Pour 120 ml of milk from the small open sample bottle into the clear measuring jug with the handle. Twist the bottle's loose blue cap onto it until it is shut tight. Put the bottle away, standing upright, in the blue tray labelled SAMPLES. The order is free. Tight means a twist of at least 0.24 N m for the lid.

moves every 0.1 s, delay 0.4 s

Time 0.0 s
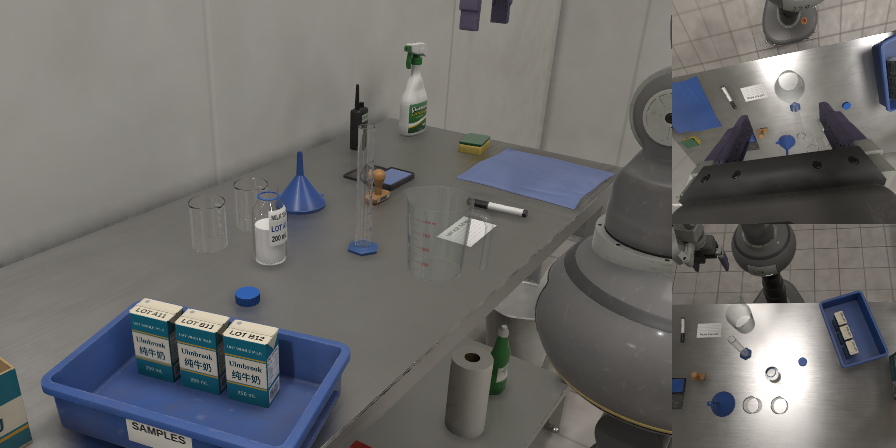C525 R558538520500600500438500421094e604460452

hold
R498500499
R496501497
R491504493501501501500
R486508488502502502500
R479512483504503504500
R473515478505503505500
R465518475505503505500
R459521472506504506500
R454524471506505507500
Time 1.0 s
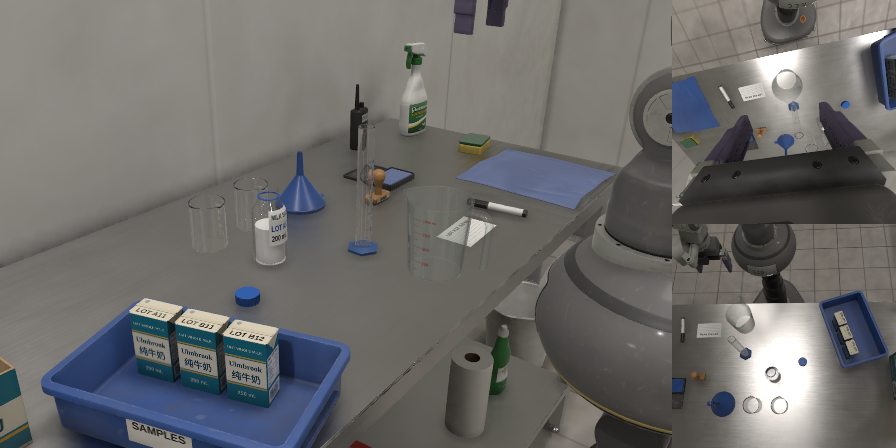C525 R555540518499600501438500422094e604460452

R451527471507505508500
R450529471507505508500
R449532472508505508500
R449533476508506508500
R450533480508506509500
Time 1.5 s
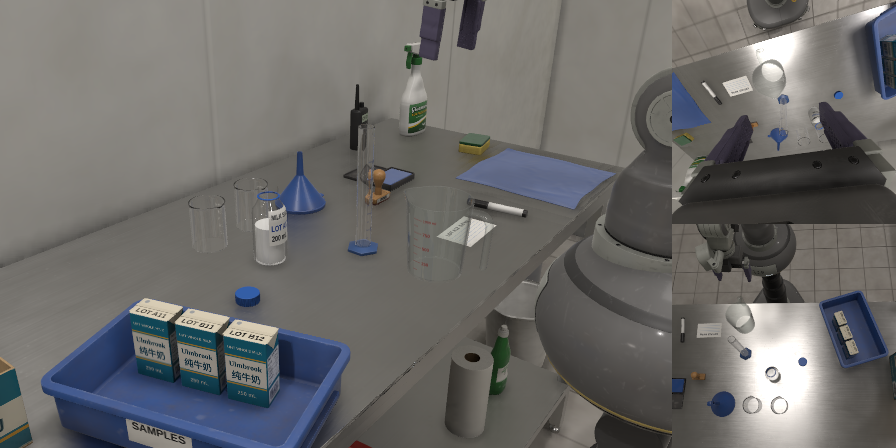C525 R542547509493599508434502425094e604460450

R452533486508506509500
R455534490508506509500
R457535494508505509500
R459536497508505509500
R461537502508505509500
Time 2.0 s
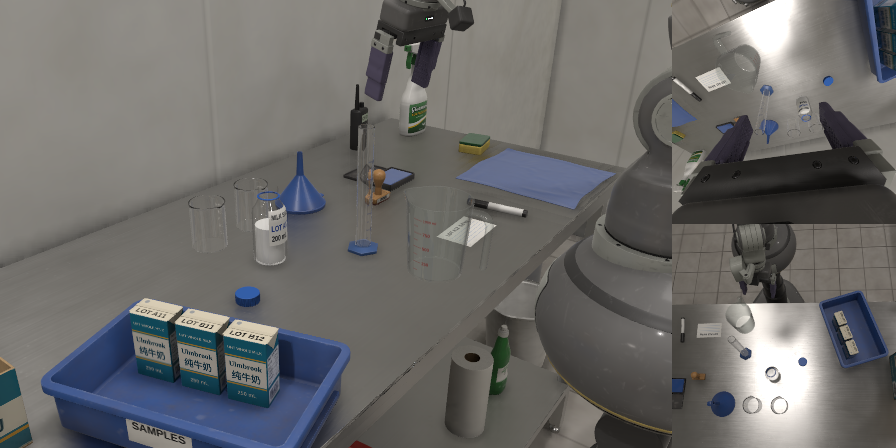C525 R521560499484597521427502431094e597460454

R465538507508506509500
R468539512508506508500
R471540517509506507500
R473540521509505507500
R472541525509505506500
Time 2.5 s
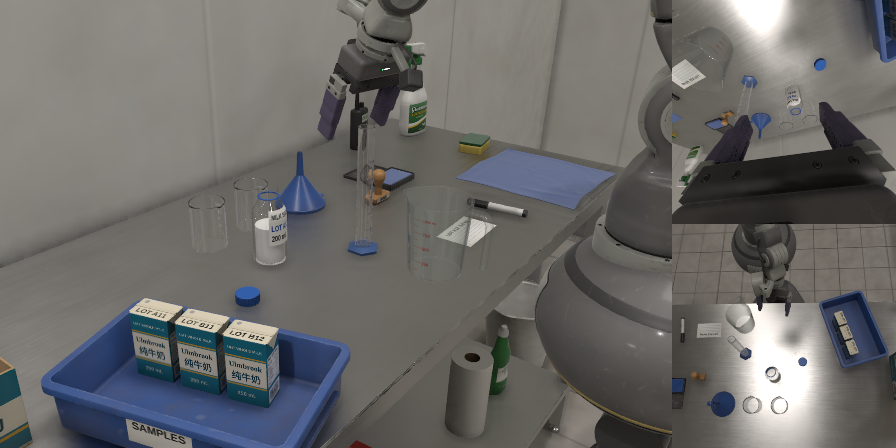C525 R505574497475591532422501437094e582464459

R470542527509506506500
R468543529510506506500e432548463
R467543530510506506500
R467542530510506506500
R469540529509505505500
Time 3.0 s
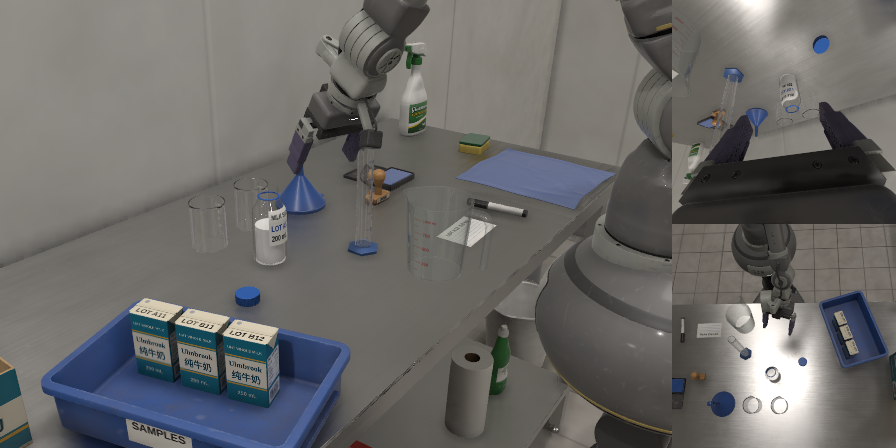C525 R495588503471586542418500443094e561472457

R470539528509505505500
R473537527508504505500
R477535525506503504500
R482530524505502503500
R487525523504502503500e487527526
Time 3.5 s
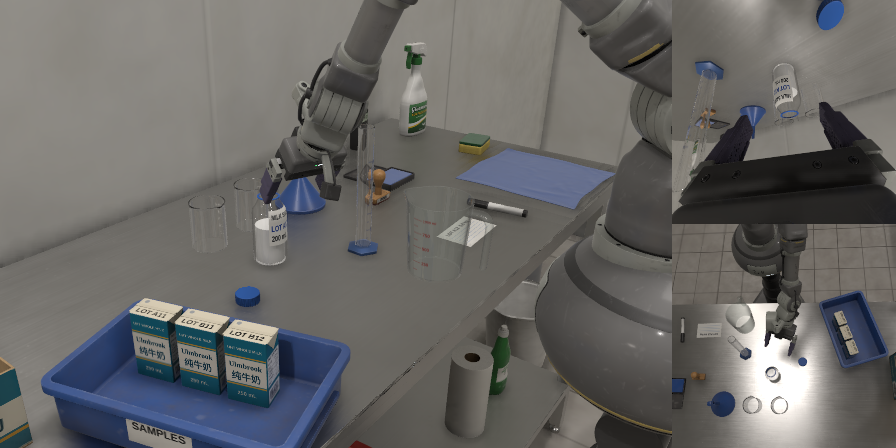C525 R483606514469578554413501450094e538491449

R491519519
R495513514
R498507509
R499503504
hold
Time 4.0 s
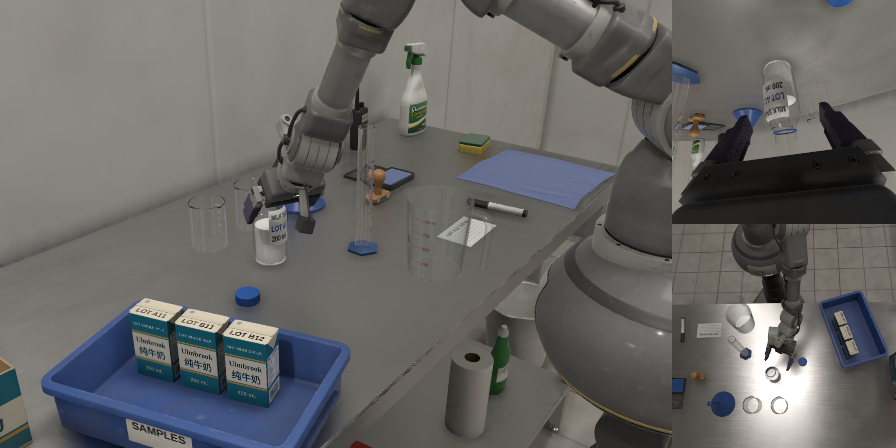C525 R474619523469572561411500454094e528506457

hold
hold
hold
R500500501
R499502502
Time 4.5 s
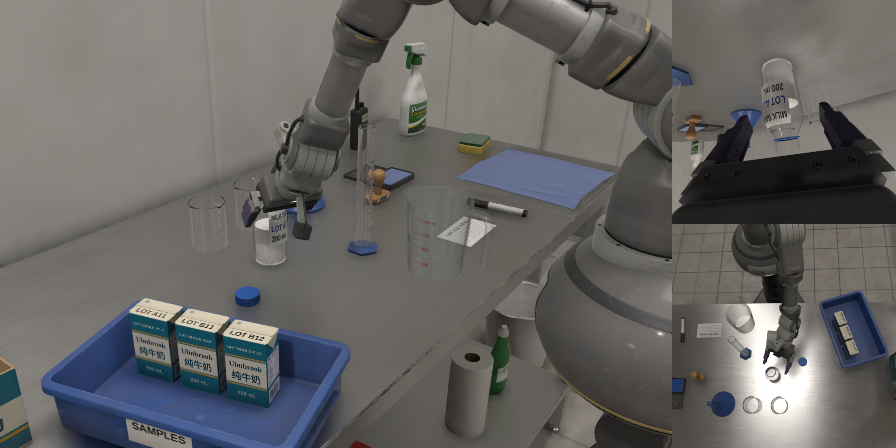C525 R473623527468571563411500454094e526509462

R498504504
R497506505
R496507508
R495509511
R495510513
R495511514
R495511513
R495511512501500500495
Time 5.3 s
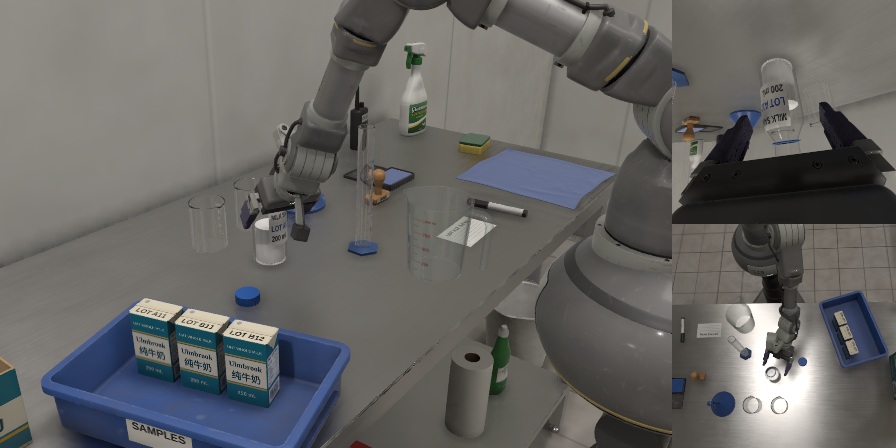C525 R472624529468571563411500454094e526511463

R495510511
R496509510500500500493
R497506508
R498504506
R499502503
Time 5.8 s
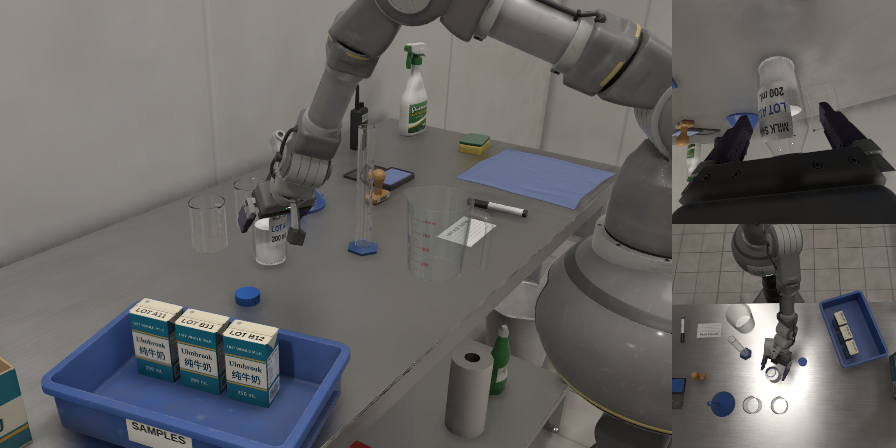C525 R470629534468571563411500455094e524516466

hold
hold
R500499500500500500460
R500499500500500500460
R500500500500500500460
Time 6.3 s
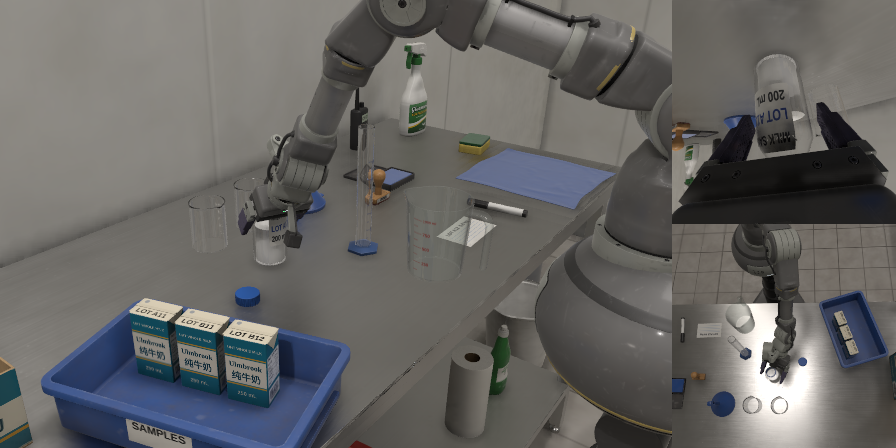C525 R468631537468571563411500455087e523520468

R500500500501500500490
R500500500501500500490
R500500500500500500490
hold
hold
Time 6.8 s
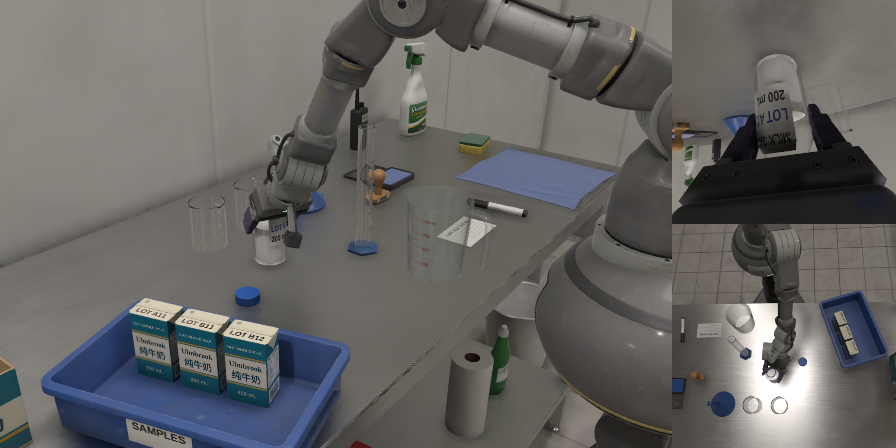C525 R468631537468571563411500455066e523520468

hold
hold
hold
R500498500
R500496500
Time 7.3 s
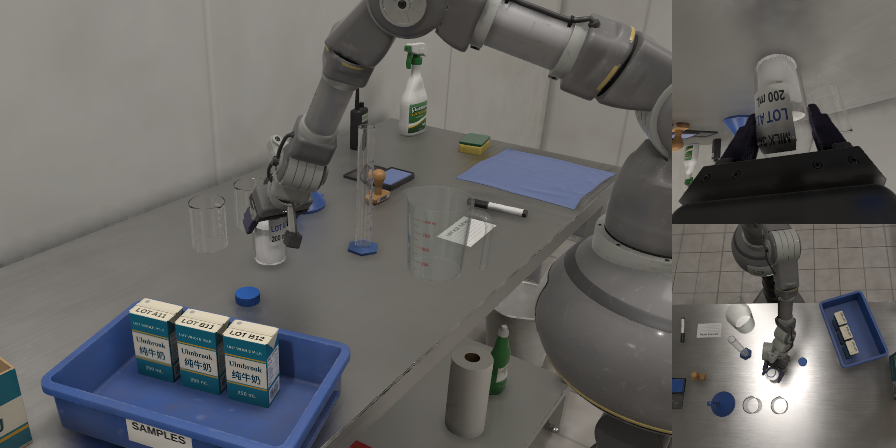C525 R468631537468571563411500455066e523520468

R500492499
R500487499
R501482498
R502478498
R503475496e506481489
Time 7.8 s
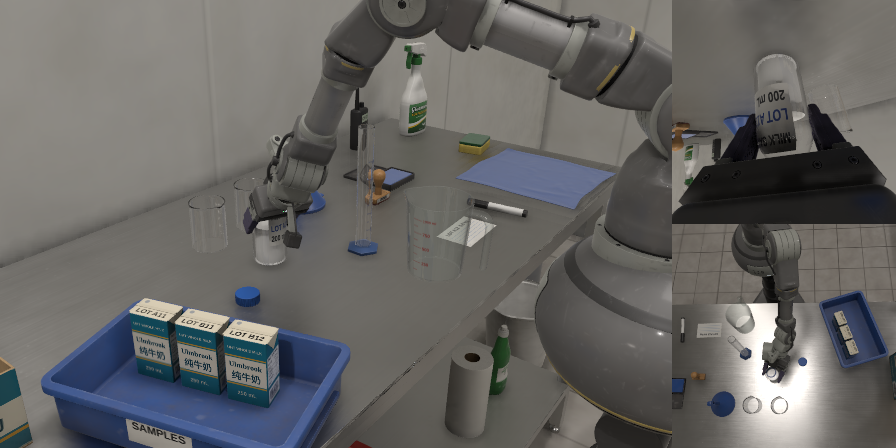C525 R468631537468571563411500455066e523520468

R504473493500501500500
R507471488499501500500
R511470483499502499500
R516468479498502499500
R521468476498502499500
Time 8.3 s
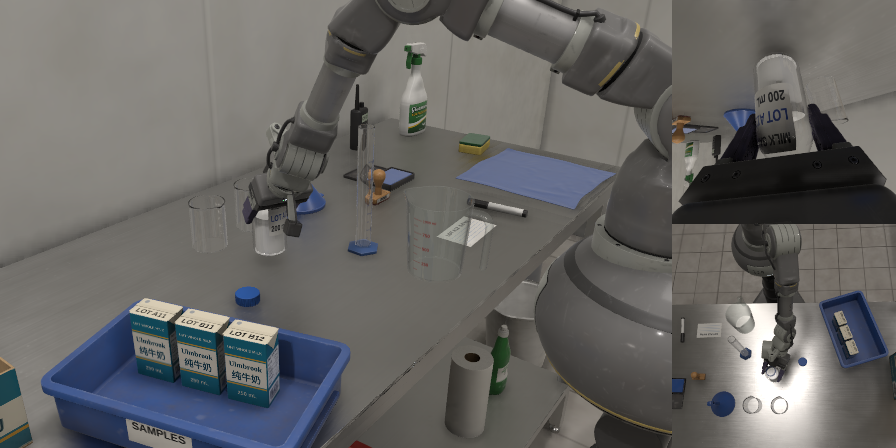C525 R468626536468571563411500454066e525515466

R526471474498502499500
R530474473497502499500
R532480473496502498500e521469485
R533484474494501497500
R533487476492501496500
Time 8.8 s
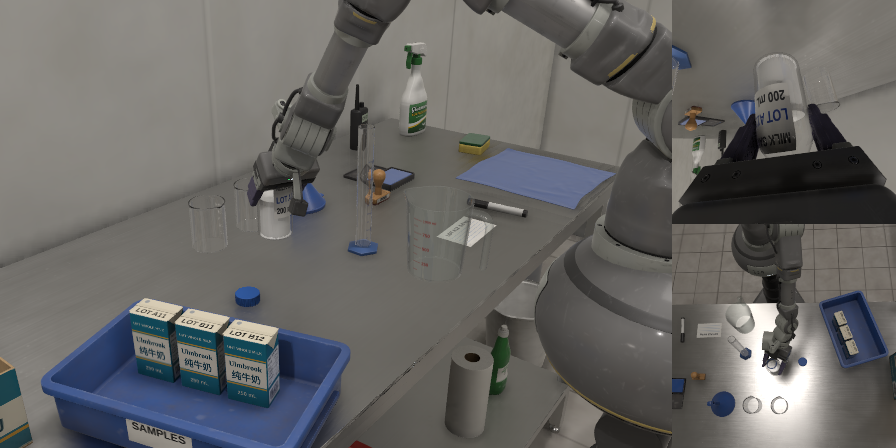C525 R472615531469572562410500456066e529504460

R534488478491501495500
R536489480490501495500
R537489480490501495500
R538490480490501495500
R539491480490501495500
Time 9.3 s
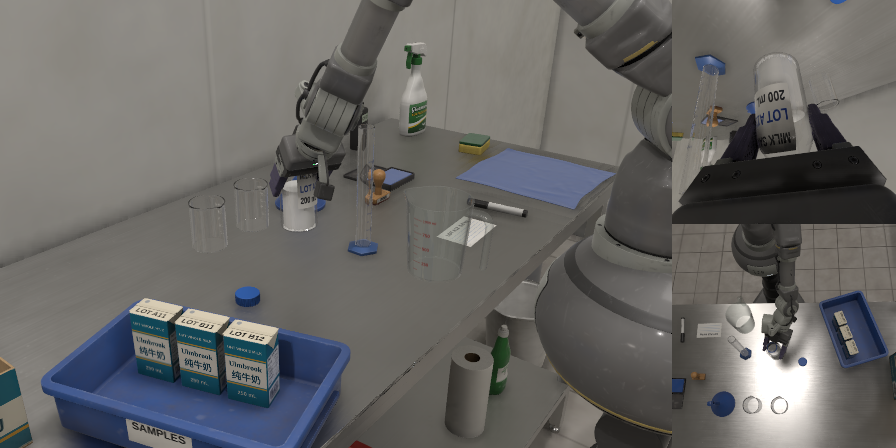C525 R484606520472577558409500458066e538491455

R540493482490500495500
R540494484490500495500
R539496486490500495500
R538498486489501495500
R538500488488500494500
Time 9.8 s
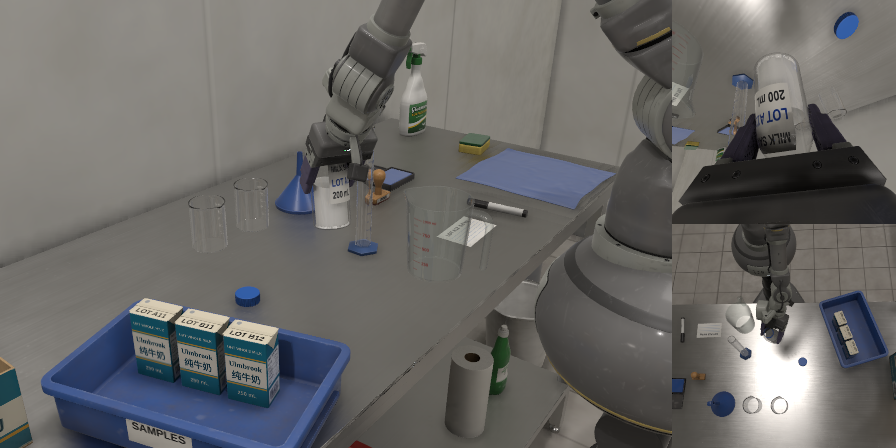C525 R496602513478584549409500459066e549481458

R537501488487500494500
R538501491487499494500
R539501492487499494500
R539501494487499494500
R539501495487499494500
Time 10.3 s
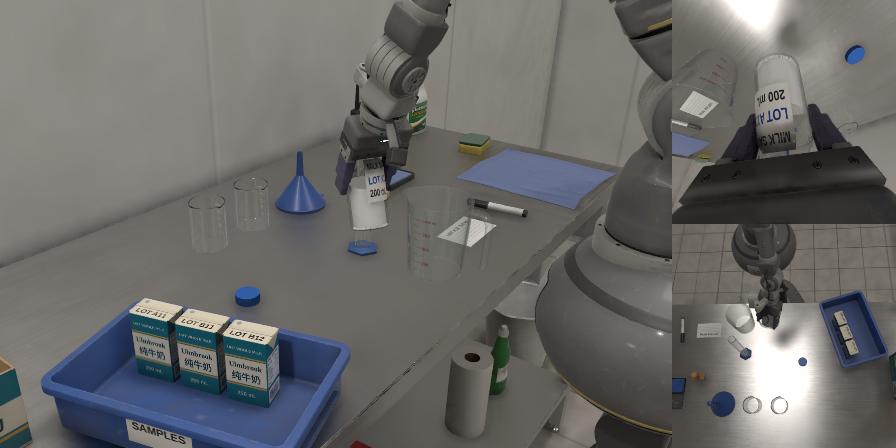C525 R511600507483591538409500459066e561474465

R538500497486499494500
R538500497486499494500
R536500498486499494500
R535501499486498494500
R533502499486498494500
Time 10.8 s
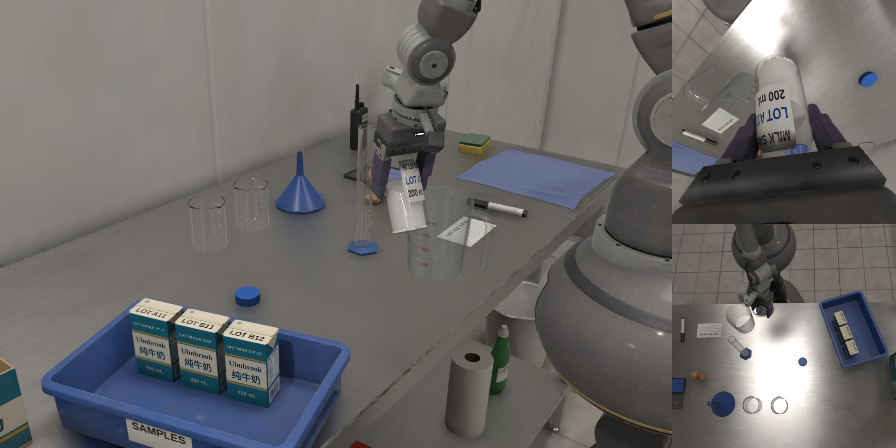C525 R526601503491597522409501458066e573471475

R531503500486499494500
R529504500486499494500e519509527
R526505500487499493500
R524506500488499494500
R521507501489500494500
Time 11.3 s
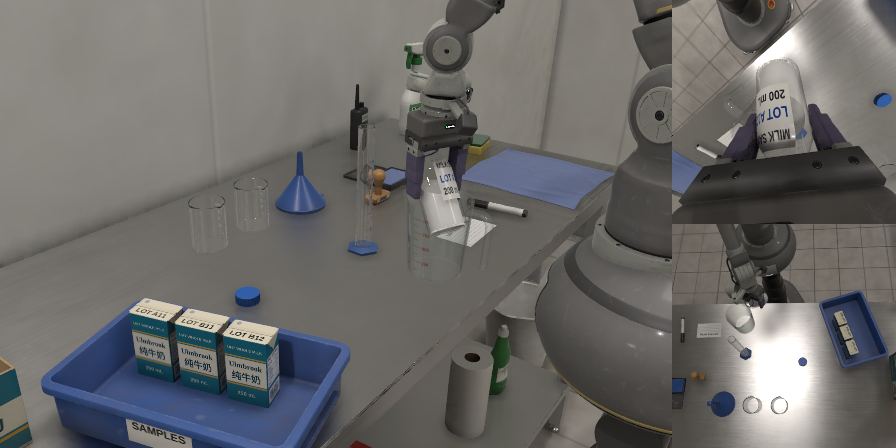C525 R540601503498600504410500457066e584471485

R519507501490500495500
R517506502491500495500
R514505502492499496500
R511504501494500497500
R508503500495500498500
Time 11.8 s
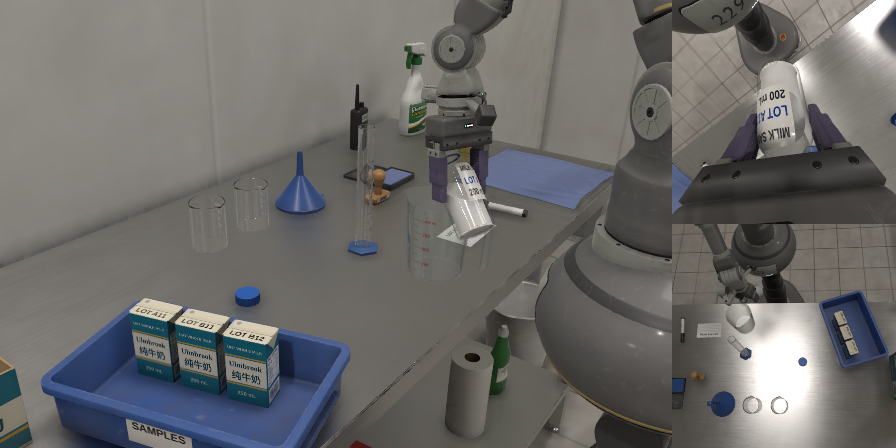C525 R551603503507599485411500455066e589474494

R505502500497500498500
hold
hold
hold
hold
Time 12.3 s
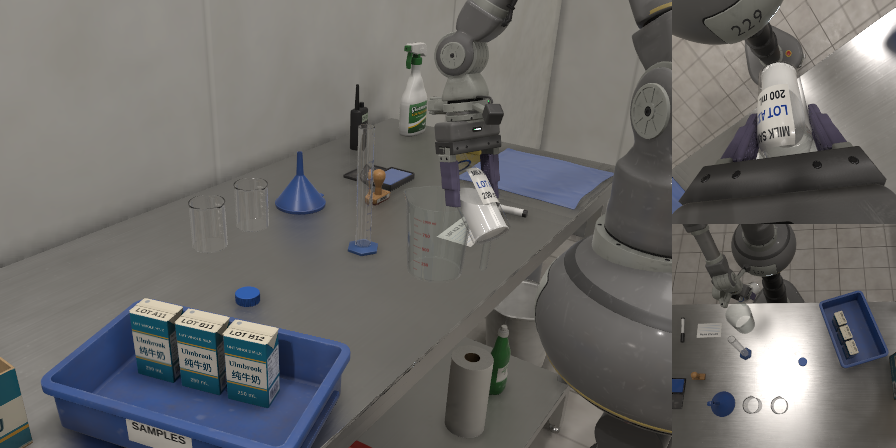C525 R557606503512596476411500455066e591478500

hold
hold
hold
hold
hold
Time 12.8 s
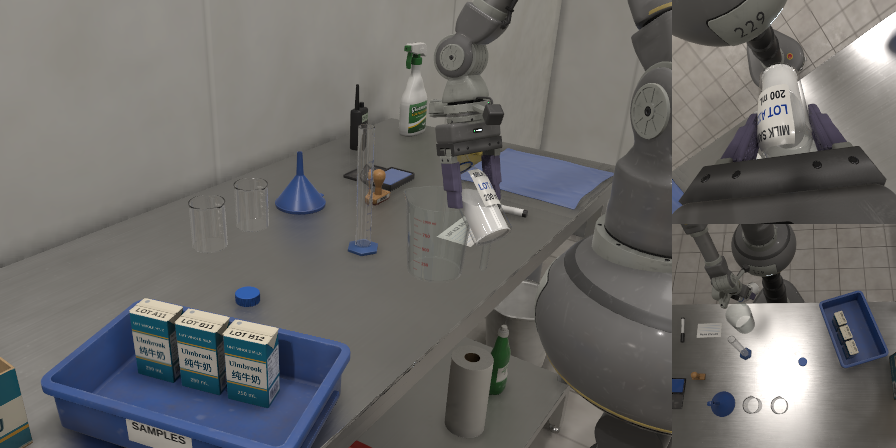C525 R557606503514596474411500455066e591478501

hold
hold
hold
hold
hold
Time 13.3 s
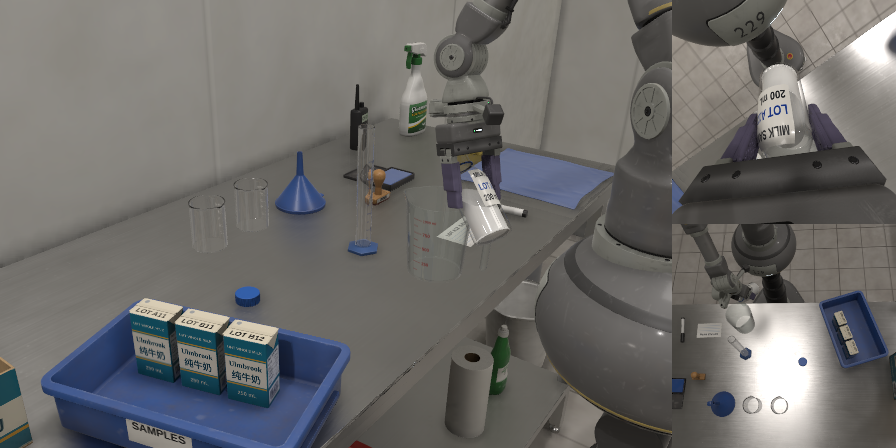C525 R557606503514596474411500455066e591478501

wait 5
R501499500499499501500
R501499500499498502500
R501498500498496503500
R501497500498495505500
R500497499497493506500
R500497499496492508500
R500497498494491509500
R500496499493491510500
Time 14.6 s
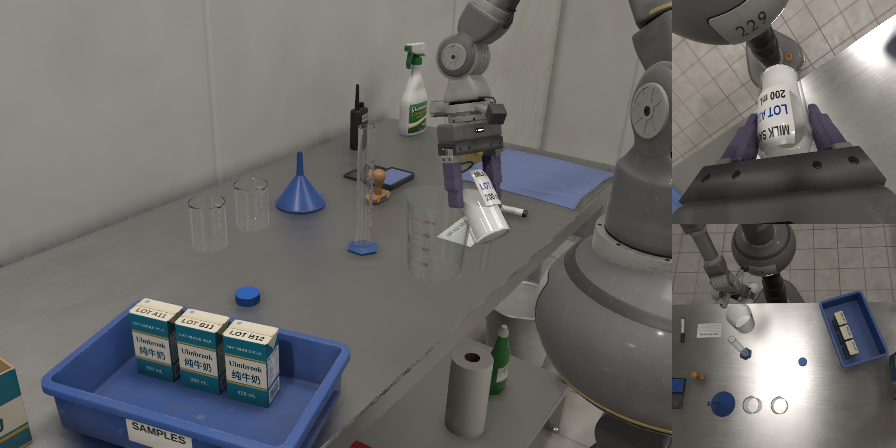C525 R558606503512596473412499453066e592478502

R500497499493490511500e525508513
R500497499493490511500
R499498499493489511500
R499497499492490511500
R499498499491490511500
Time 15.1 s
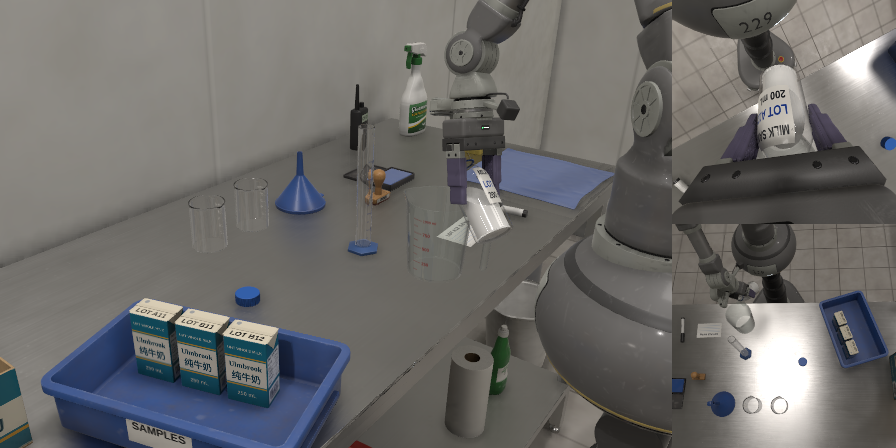C525 R558605503506595469418487444066e598479504

R499497498490490510500
R500498498490490510500
R499497498490490510500
R500497499489490510500
R500497498488491509500
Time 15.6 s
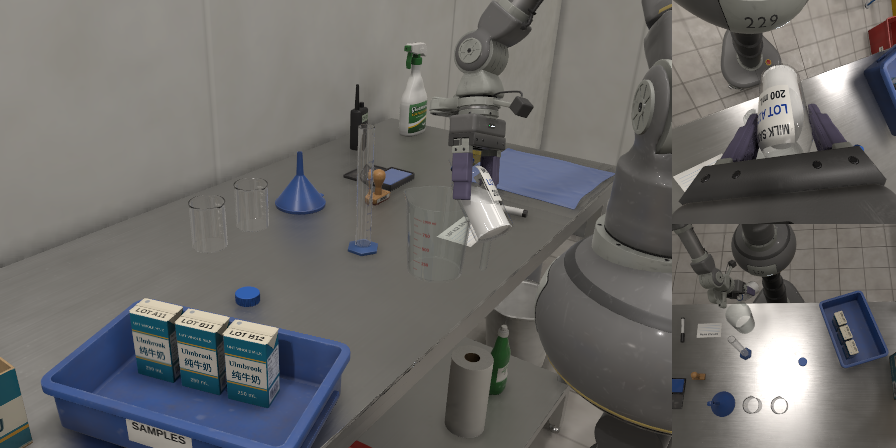C525 R557604503496591459431468435066e607483509

R500497498487491508500
R500497498487492507500
R500497498486493506500e514528519
R501496498486494504500
R501496498486496503500
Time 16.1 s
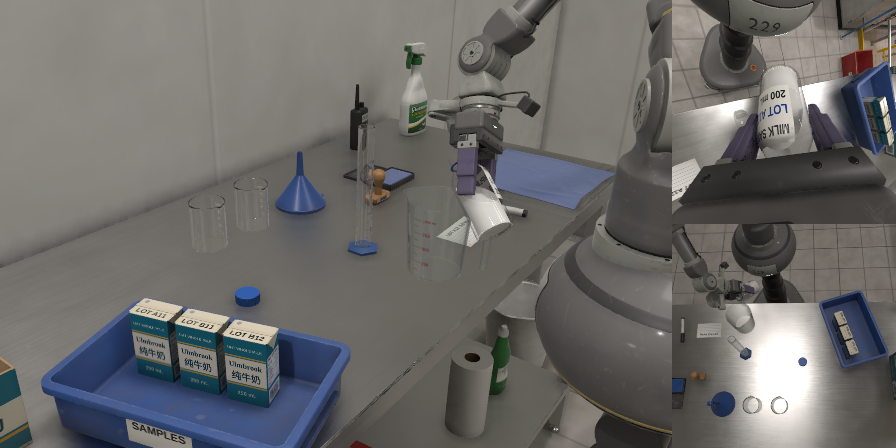C525 R557604502492583446445450433066e615490516

R500495498486497501500
R500495498487498500500
R500495499489498499500
R500496500492498499500
R500497499494499499500
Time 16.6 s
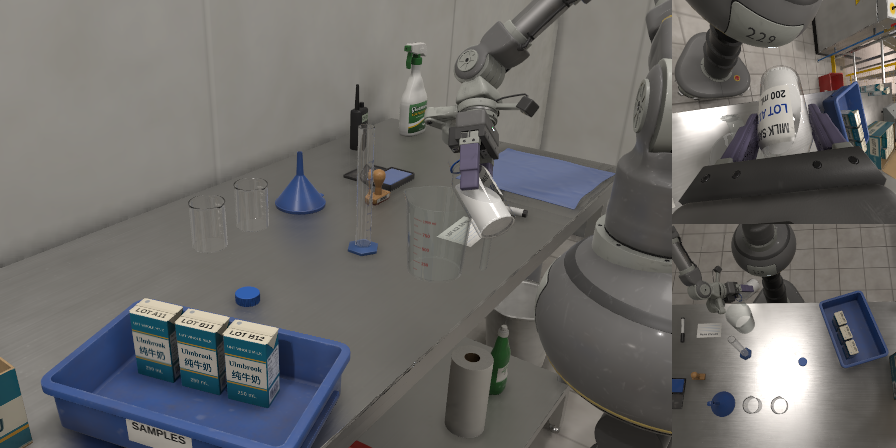C525 R557602501492572431455435439066e620500523

hold
hold
hold
hold
hold
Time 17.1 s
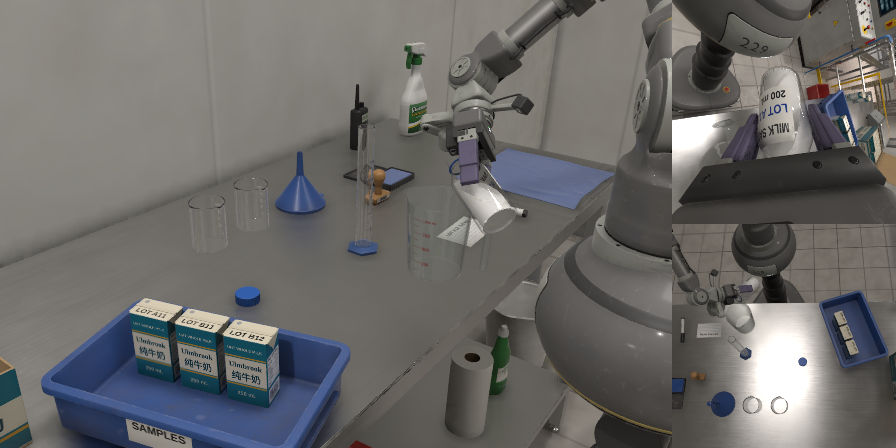C525 R557601501494562422455428446066e620507527

hold
hold
hold
hold
R499498499498499499500
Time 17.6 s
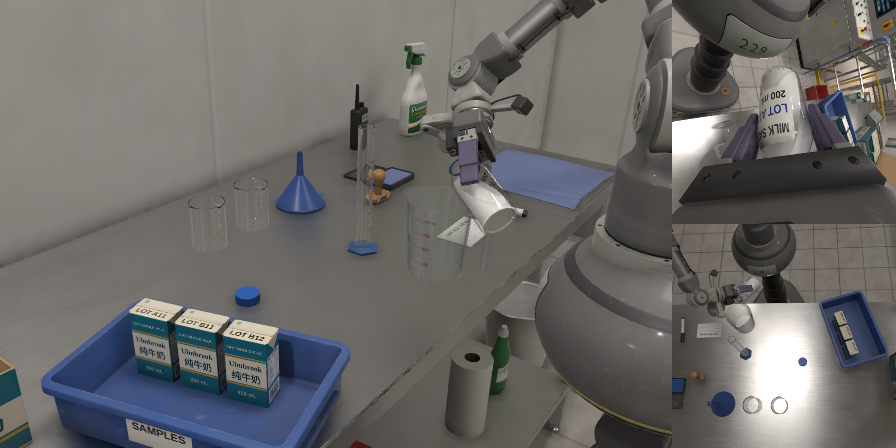C525 R557601501494562421455428447066e619507527

R498498498497499499500
R498497498494499499500
R499497499493499499500
R500497499492499499500
R500497499492499499500
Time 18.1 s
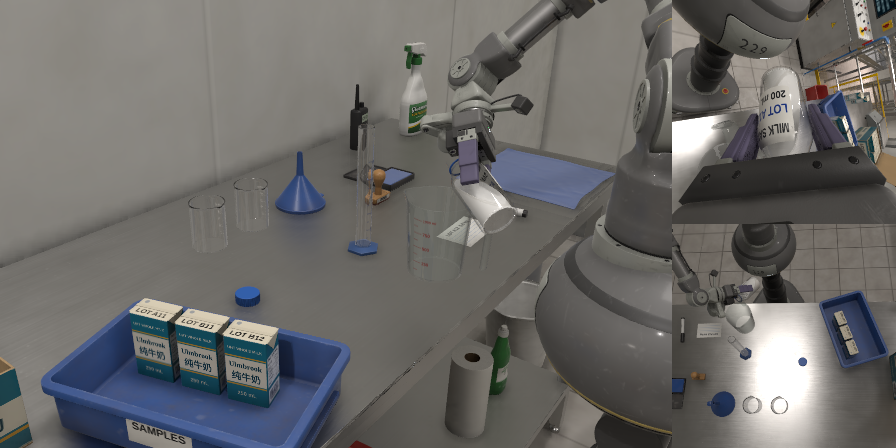C525 R557601501494561421455428447066e619507527

R500497499492499499500
R500496499493500499500
R500497499494500499500
R499497500495500499500
R499497499495500499500
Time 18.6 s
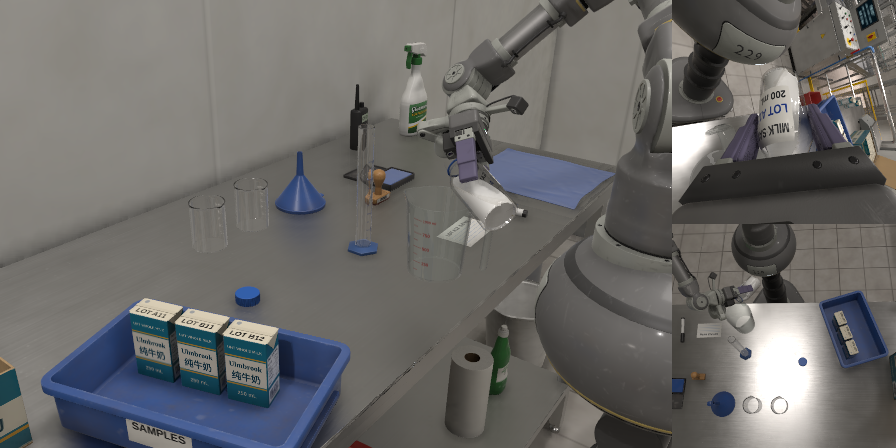C525 R557600501496554416455424453066e618511529

R500497499496500499500
R500498499496500499500
R501498499497500499500
R500498499497500499500
R500498500497500499500
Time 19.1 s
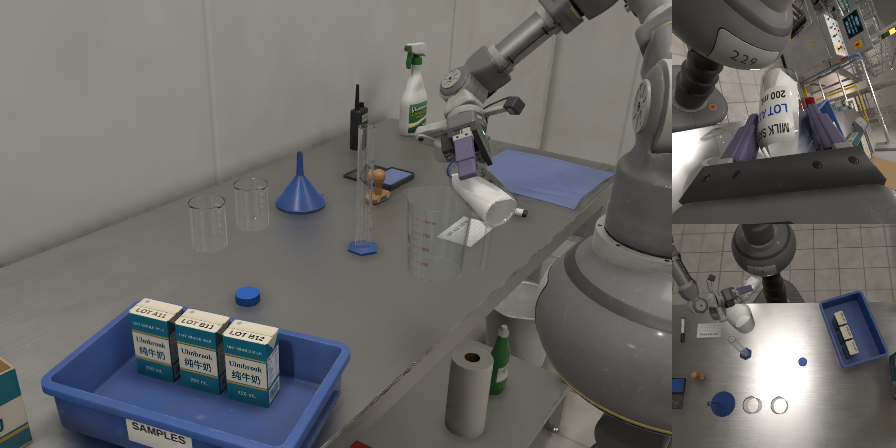C525 R556599500497547412454421459066e617514531

hold
R500498500498500498500
R500498499498500498500
R500498499497500498500
hold
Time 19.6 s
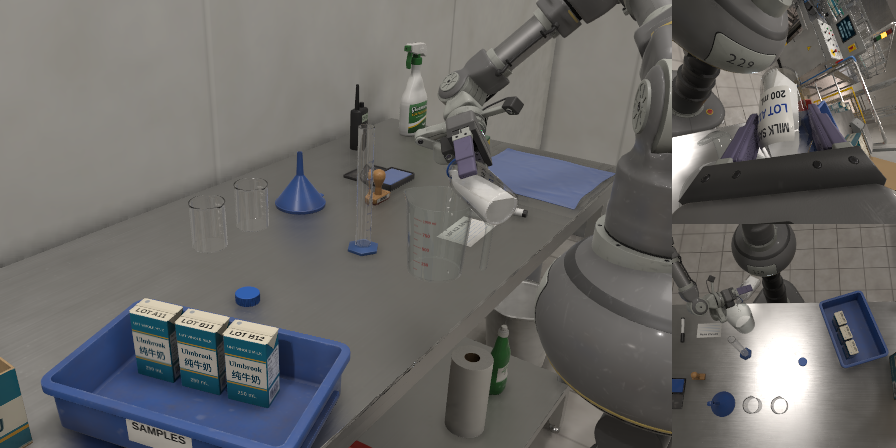C525 R557599500498544410453420462066e617516532

hold
R500498500498500499500
hold
R500498500498500499500
R500498500498500500500
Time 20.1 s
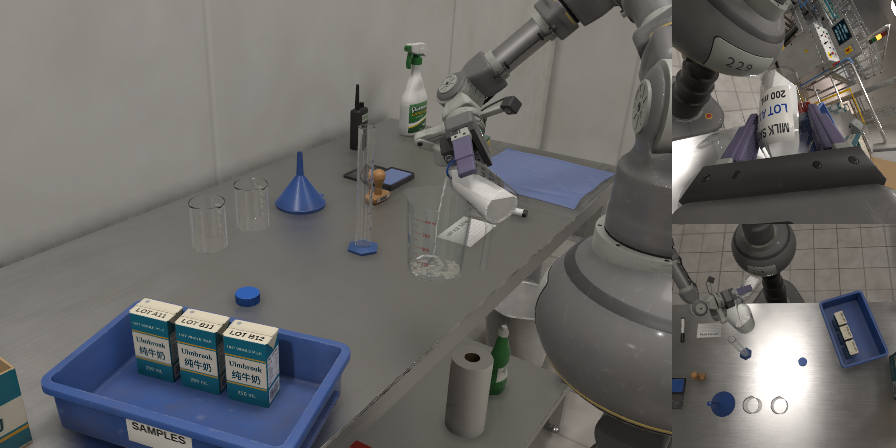C525 R557598500498541409451420465066e616517532

R500498500498500500500
R500498500498500500500
hold
R501499500499500499500
hold
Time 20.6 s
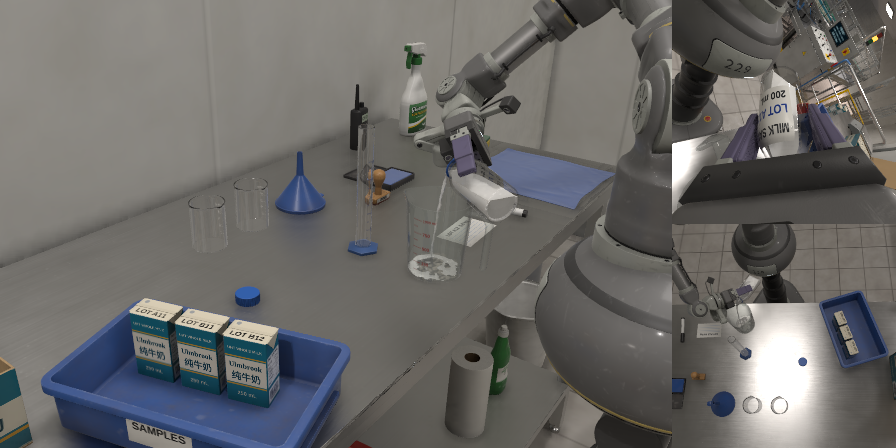C525 R556598500499539408451420467066e616518533

hold
hold
hold
hold
hold
